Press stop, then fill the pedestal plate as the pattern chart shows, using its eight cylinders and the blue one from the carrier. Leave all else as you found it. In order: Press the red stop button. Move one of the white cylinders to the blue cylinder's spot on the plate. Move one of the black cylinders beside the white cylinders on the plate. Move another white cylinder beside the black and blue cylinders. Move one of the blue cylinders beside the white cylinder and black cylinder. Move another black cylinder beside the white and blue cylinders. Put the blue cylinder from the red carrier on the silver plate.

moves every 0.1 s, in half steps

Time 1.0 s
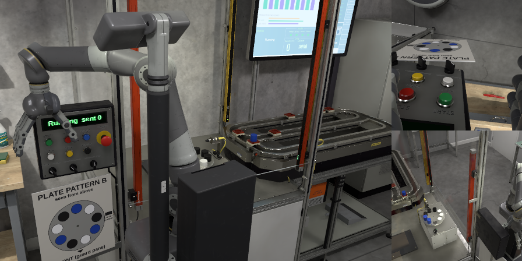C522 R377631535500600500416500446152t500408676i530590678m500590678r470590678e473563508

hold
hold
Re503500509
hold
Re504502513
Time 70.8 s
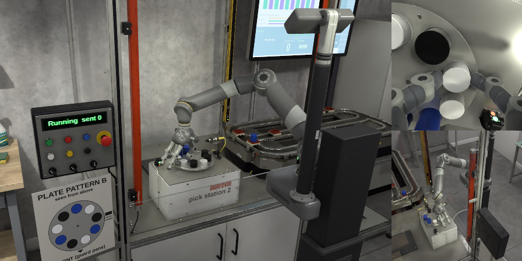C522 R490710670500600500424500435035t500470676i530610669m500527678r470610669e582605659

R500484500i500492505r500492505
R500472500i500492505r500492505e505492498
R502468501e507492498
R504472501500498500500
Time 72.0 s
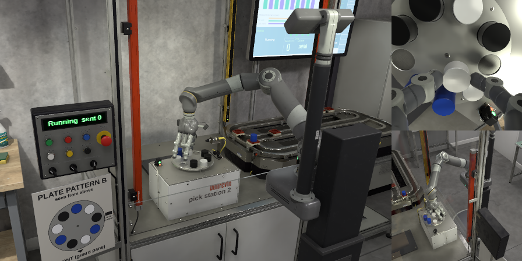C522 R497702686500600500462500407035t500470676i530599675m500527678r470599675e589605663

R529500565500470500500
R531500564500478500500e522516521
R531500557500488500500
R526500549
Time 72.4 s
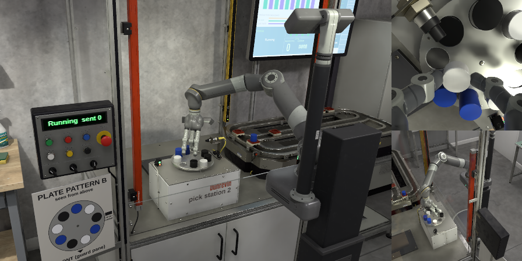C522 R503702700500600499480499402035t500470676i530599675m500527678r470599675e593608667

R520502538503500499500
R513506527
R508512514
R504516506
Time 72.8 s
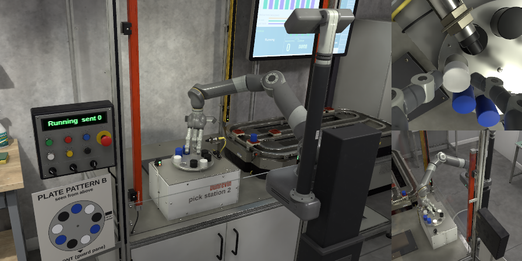C522 R507703706500600500480500402035t500470676i530599675m500527678r470599675e595609668

R500522500
R500524500
R500516500
hold
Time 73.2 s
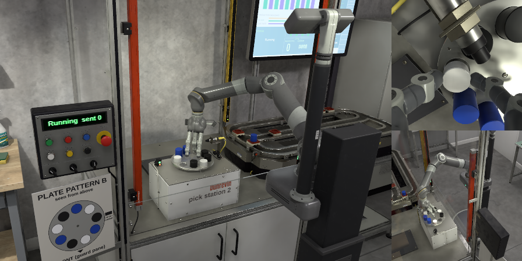C522 R507708706501600500479501402035t500470676i530599675m500527678r470599675e594611669

hold
R499500497
R498504499
R500506500
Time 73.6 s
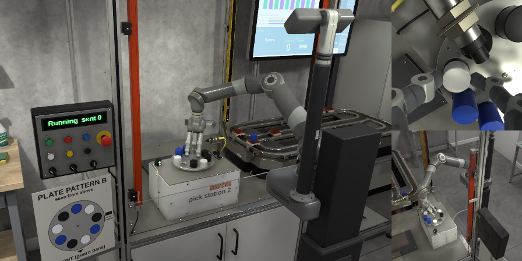C522 R506708706500600501480501402035t500470676i530599675m500527678r470599675e594611669

R500508500
R503508499
R503506499
R500506500499500502500
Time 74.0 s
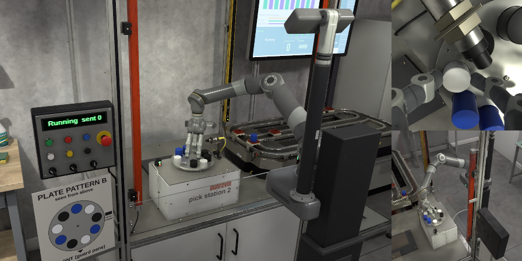C522 R507710706501600501480501402035t500470676i530599675m500527678r470599675e594612669

R500506500
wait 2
Rt500505499m500492498
Rt500501500m500499500
Rt500498500m500501500
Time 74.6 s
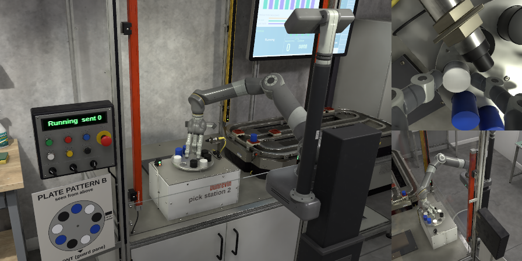C522 R507710706500600500480500402036t500469676i530599675m500528678r470599675e595612670

Rt500497500m500503500
Rt500496500m500504500
Rt500492500i500507496m500509500r500507496
Ri500515491r500514491
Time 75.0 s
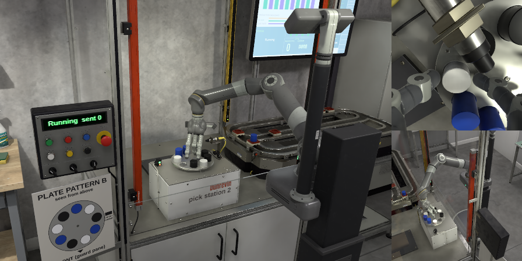C522 R507711706500600500480500402048t500463676i530602673m500535678r470602673e594612670

Ri500519487r500514491
Ri500517488r500514490
Rr500513490
Ri500507494r500510492
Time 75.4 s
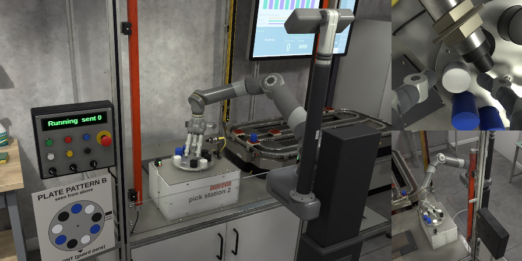C522 R507711706500600500480500402055t500460676i530621660m500538678r470620661e594612670

hold
Rr500503497
Ri500502498
Ri500501499
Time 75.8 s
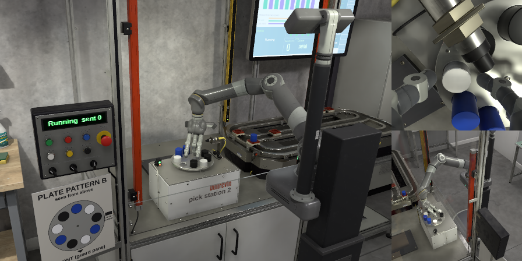C522 R507711706500600500480500402055t500460676i530624657m500538678r470624657e594612670

R500492500
R500476500
R501464498
R503462499
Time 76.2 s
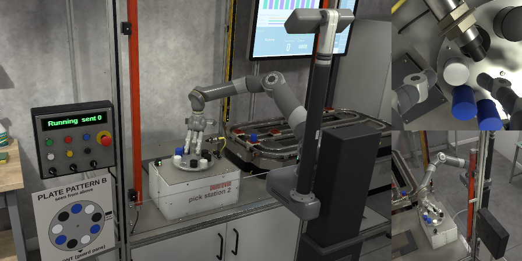C522 R507705706500600500480500402055t500460676i530624657m500538678r470624657e595610669

R502466501
R500472500e501494496
R497476497e499496497
R496478499
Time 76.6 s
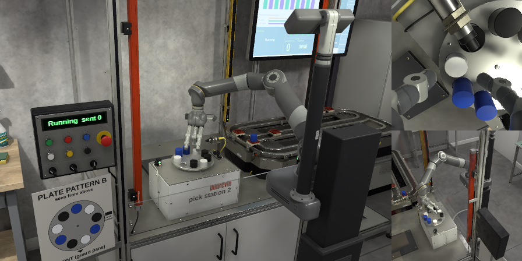C522 R506699706500600500480500402055t500460676i530624657m500538678r470624657e595608667

R493482497500506500500
R489488496500520500500
R485494494500530500500
R482498491500534500500
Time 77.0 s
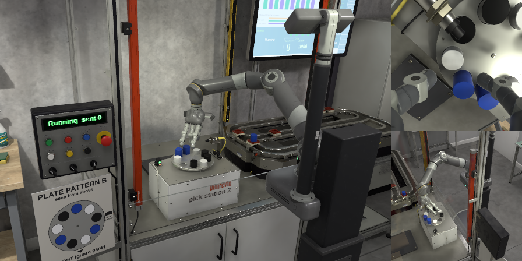C522 R504697705500600500467500406055t500460676i530624657m500538678r470624657e593607666

R482500491500536500500
R480500490500536500500
R476500489500534500500
R475502488500534500500
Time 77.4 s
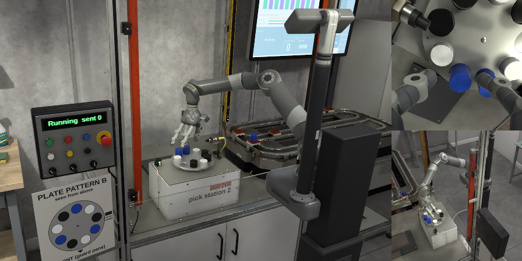C522 R499697702500600500440500420055t500460676i530624657m500538678r470624657e589607664

R475500488500534500500e477512498
R475500488500534500500
R472500489500536500500
R471500487500536500500
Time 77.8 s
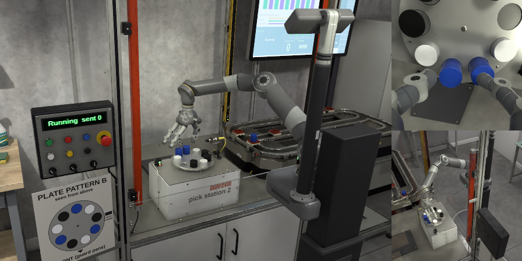C522 R493697700500600500420500440055t500460676i530624657m500538678r470624657e583610663

R473500485500534500500
R477500487500534500500
R478498489500534500500
R478500489500534500500
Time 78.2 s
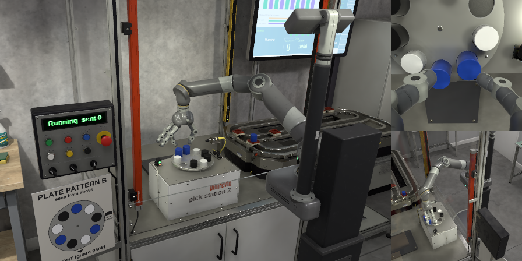C522 R488697697501600500407501464055t500460676i530624657m500538678r470624657e578611660

R479500492502534501500
R484498492501534503500
R488498493499534502500
R489502496500534500500
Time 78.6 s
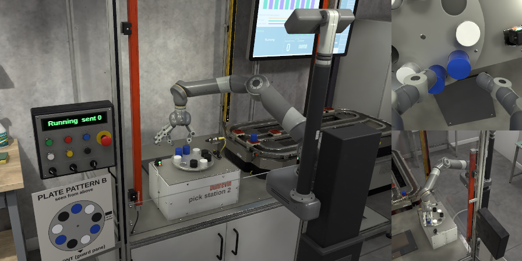C522 R484697695500600500400500490055t500460676i530624657m500538678r470624657e575612658

R493504497500534500500
R496504499500534500500e499504502
R500504500500530500500
R500508500500520500500
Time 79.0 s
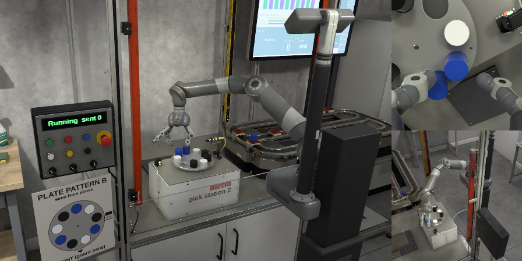C522 R484698695500600500401500514055t500460676i530624657m500538678r470624657e573613658

R500508500500510500500
R500508500
R502506501
hold
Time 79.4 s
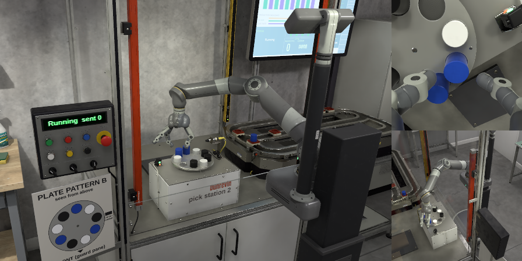C522 R484700695500600500401500517055t500460676i530624657m500538678r470624657e573613658

R500500500
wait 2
R500506500
R499514502
R499518502
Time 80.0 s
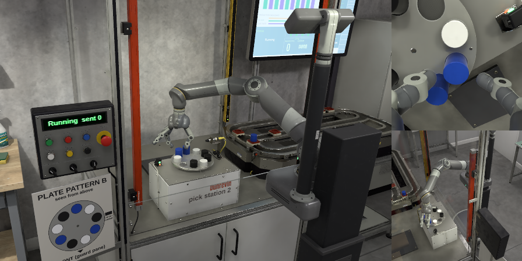C522 R484701695500600500401500517055t500460676i530624657m500538678r470624657e573614659

R499520502
R500520500
R501520498
R503518499
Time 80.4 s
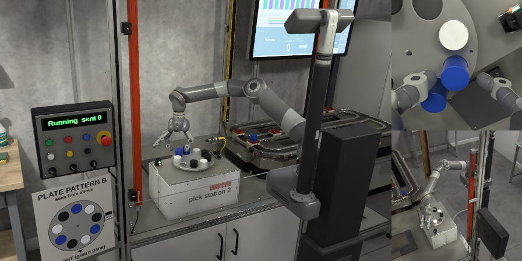C522 R483705695500600500401500517055t500460676i530624657m500538678r470624657e573616659

R502514501
hold
R500502500
hold
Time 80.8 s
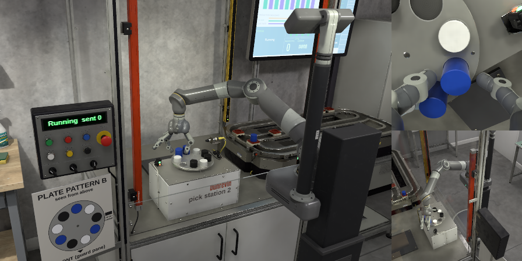C522 R484708695500600500401500517055t500460676i530624657m500538678r470624657e573616660

hold
Rt500504500m500496500
Rt500512500m500488500
Rt500512500m500488500
Rt500503499i500499501m500495499r500499501
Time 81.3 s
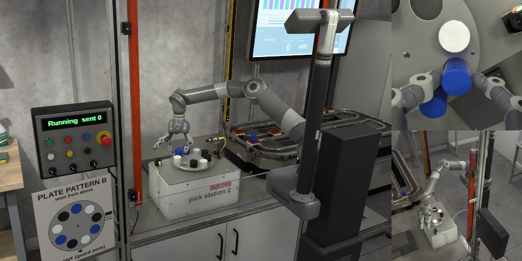C522 R484707695500600500401500517037t500469676i530624657m500529678r470624657e573616660

Rt500507498i500494505m500490497r500495505
Rt500510497i500493506m500485495r500493506
Ri500492506r500493506
Ri500492506r500492506
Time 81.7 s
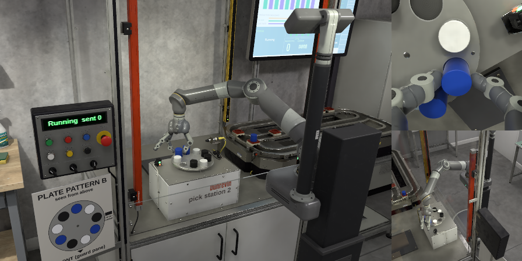C522 R484708695500600500401500517035t500470675i530617663m500528677r470618663e573616660

Ri500492506r500492506
Ri500492505r500492506
Ri500492505r500492505
R500496500i500492505r500492505
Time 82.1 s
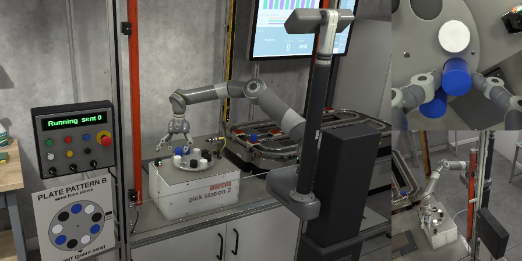C522 R484707695500600500401500517035t500470675i530607670m500528677r470608670e573616660

R500482500i500492505r500494504
R501468498i500492505r500493504
R501466498i500493503r500496502
R503470499500498500500
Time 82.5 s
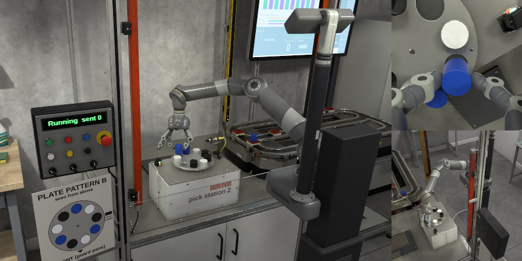C522 R484701695500600500401500517035t500470675i530597675m500528677r470601674e573614659

R503474497500490500500i500497501r500498501
R505478493500480500500i500498501r500497501
R508488486500474500500
R511496478500472500500e518488505
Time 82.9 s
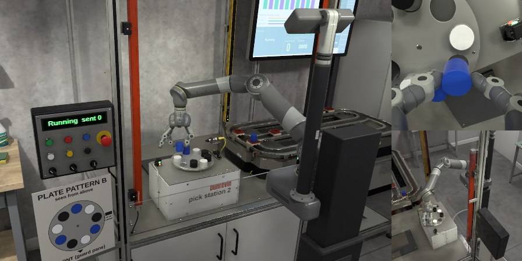C522 R485698694500600500400500503035t500470675i530595676m500528677r470598675e575611658

R513498473500472500500r500497501
R515498467500472500500
R515498461498470499500
R513500460498470499500
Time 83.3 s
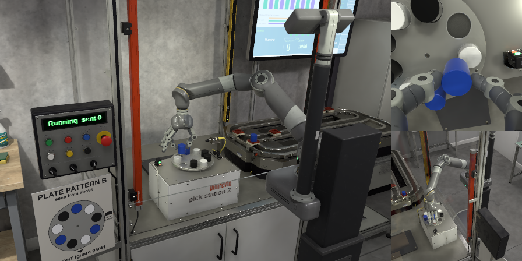C522 R487698686500600500402500481035t500470675i530595676m500528677r470595676e579606658

R511500459500472500500
R511496459500472500500
R510496459500472500500
R506498464500472500500
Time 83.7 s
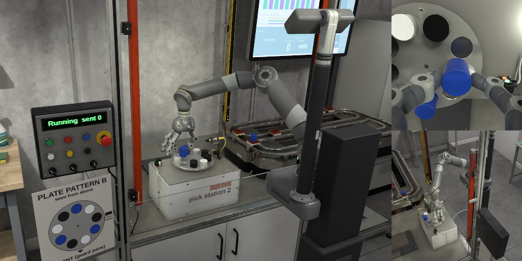C522 R490697676500600501410500457035t500470675i530595676m500528677r470595676e583602657

R504500467498470499500
R505502472498472499500
R502506477500478500500e502502505
R501510486500482500500
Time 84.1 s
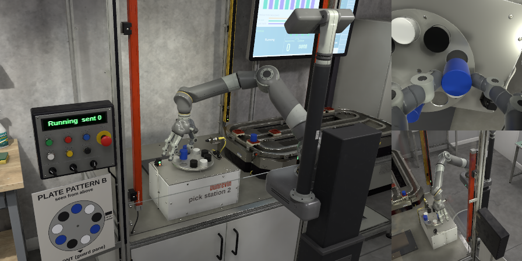C522 R490698671500600500420500440035t500470675i530595676m500528677r470595676e584601657

R500516494
R501522498
R500526500500500500500
R500526500
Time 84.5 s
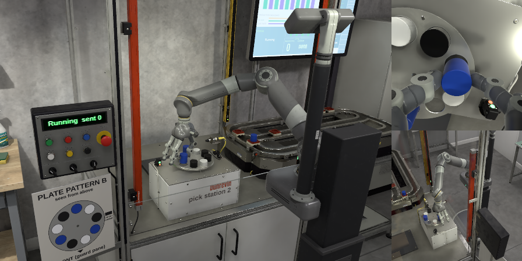C522 R490704670500600500421500438035t500470675i530595676m500528677r470595676e583603658

R501516498
hold
hold
hold
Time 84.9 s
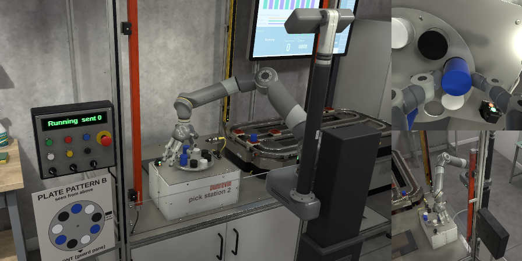C522 R490705670500600500421500438035t500470675i530595676m500528677r470595676e583604658

R499502502
R499502504
R501504503
R501506503
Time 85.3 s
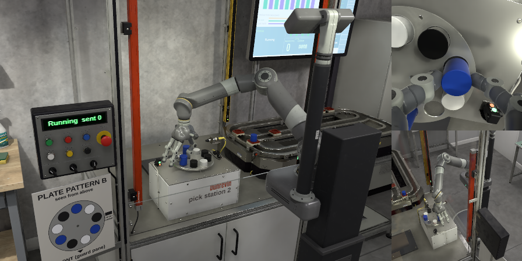C522 R490706670500600500421500438035t500470675i530595676m500528677r470595676e583604658

R502506501
R500506500
R500504500
R500502500500498500500
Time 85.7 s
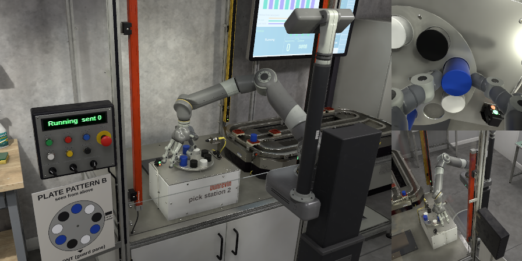C522 R490707671500600500421500438035t500470675i530595676m500528677r470595676e582605659

hold
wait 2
R500500500t500505499m500493499
Rt500499500m500499500
Rt500498500m500501500
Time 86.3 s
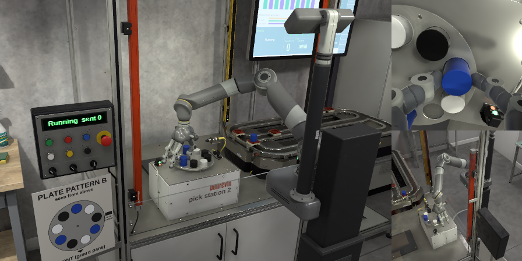C522 R490707670500600500422500438036t500469675i530595676m500528678r470595676e582605659

Rt500497500m500502500
Rt500496500m500504500
Rt500492500i500509496m500508500r500508496
Ri500518490m500508500r500519490
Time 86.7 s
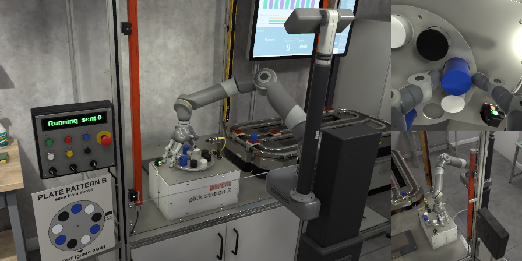C522 R490707670500600500422500438045t500465676i530597676m500533678r470596675e582605659

Ri500519489r500520488
R502500501i500516489r500516489
Ri500513490r500511492
Ri500510492r500509493
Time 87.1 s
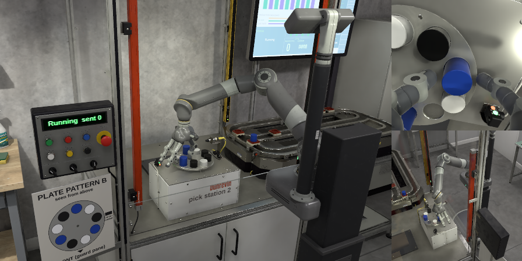C522 R490707671500600500422500438055t500460676i530618663m500538678r470618662e583605659

Rr500506495
hold
Ri500501499r500501499
Rr500503497
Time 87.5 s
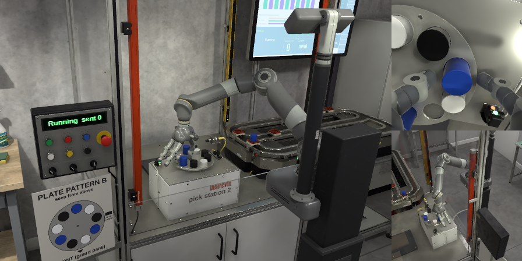C522 R490707671500600500422500438055t500460676i530624657m500538678r470622659e583605659

R500490500
R499476502r500503497
R500466500r500503497
R501466498
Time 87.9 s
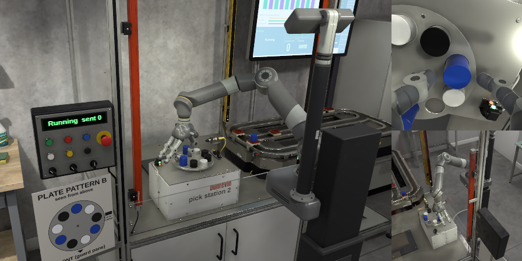C522 R490703671500600500422500438055t500460676i530625657m500538678r470622659e583603658

R502470501
R507476503
R515484506500506500500
R524492511500518500500e520492504
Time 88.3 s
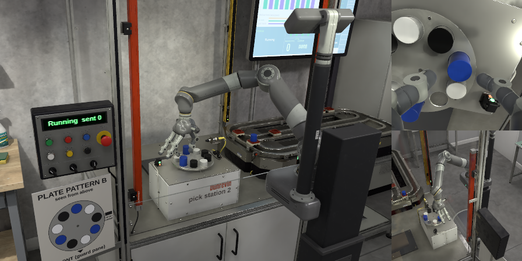C522 R492698671500600500421500439055t500460676i530625657m500538678r470622659e585600657

R532496517500526500500e526490506
R540498520500528500500e530486505
R544498519500526500500
R548500521498526499500
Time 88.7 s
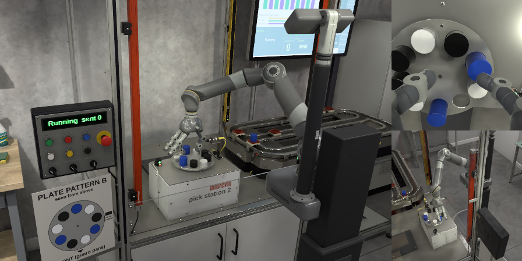C522 R500697675500600500410500456055t500460676i530625657m500538678r470622659e592596657

R551500524498526499500
R552500527500526500500
R551500524500528500500
R546500520501528498500
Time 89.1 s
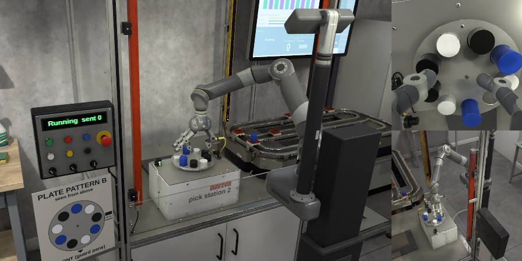C522 R511697680499600500403499476055t500460676i530625657m500538678r470622659e601592657

R541500520501526498500
R536500518498526499500
R531500514498526499500
R524504511500526500500e517496500
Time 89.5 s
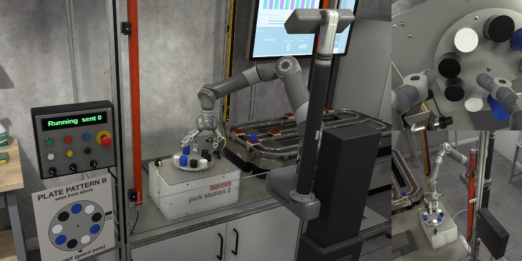C522 R520697684500600500400500496055t500460676i530625657m500538678r470622659e606589656

R515508506500522500500
R507512503500512500500
R502516501500506500500
R500518500
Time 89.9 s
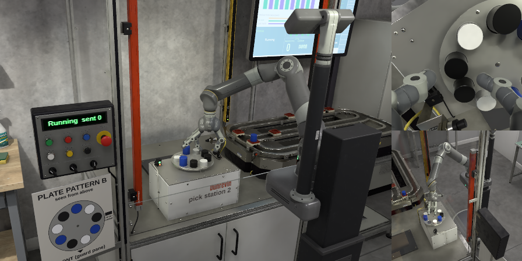C522 R522700685500600500400500508055t500460676i530625657m500538678r470622659e607590656

R500514500
R501508498
hold
hold
